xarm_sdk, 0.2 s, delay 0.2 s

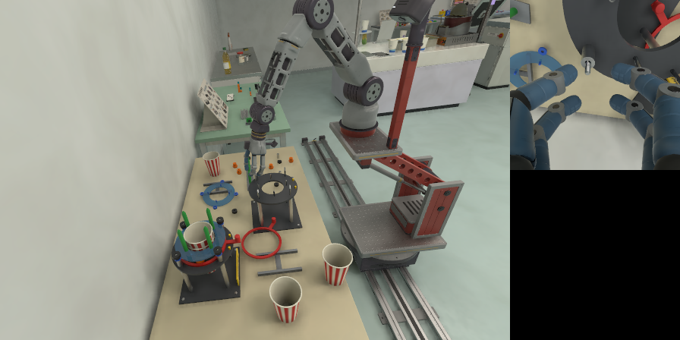R 759 205 220, 25 8 -96, -30 95 0, 32, tips 18 -24 146, 18 24 146, -18 24 146, -18 -23 146. Base. Camera 739 1103 830, 1 -83 -56, -99 6 -11
arm.set_servo_cartesian([759.2, 204.7, 219.6, 179.8, 15.2, -162.8])
arm.set_gripper_position(219)
arm.move_thumb(18.4, -24.5, 146.4)
arm.move_index(18.4, 24.0, 146.4)
arm.move_middle(-18.4, 23.5, 146.5)
arm.move_ring(-18.4, -23.4, 146.3)
base.move(0.0, 0.0, 0.0)

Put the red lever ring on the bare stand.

arm.set_servo_cartesian([734.4, 278.9, 243.9, 179.8, 10.1, -193.1])
arm.set_gripper_position(230)
arm.move_thumb(18.4, -24.9, 146.9)
arm.move_index(18.4, 25.2, 146.4)
arm.move_middle(-18.4, 24.9, 146.3)
arm.move_ring(-18.4, -24.8, 146.1)
